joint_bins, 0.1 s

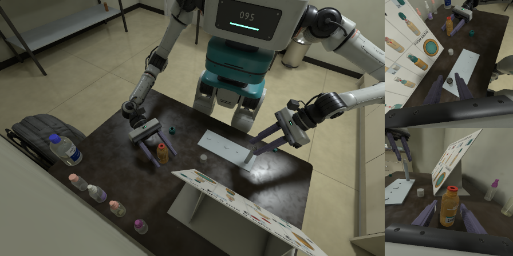R joints 13 24 -14 75 -81 58 -86, 534 -120 36, 41 86 -31, 90 -43 0, 72. L joints 36 73 -51 128 -101 54 -14, 397 184 132, 27 -51 -82, -88 -47 0, 38. Torso joints 365. Base. Camera 828 73 695, -58 -19 -79, -38 92 6

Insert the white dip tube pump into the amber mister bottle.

128 128 128 128 128 128 128 70 128 128 128 128 128 128 128 19 128 128 128 128
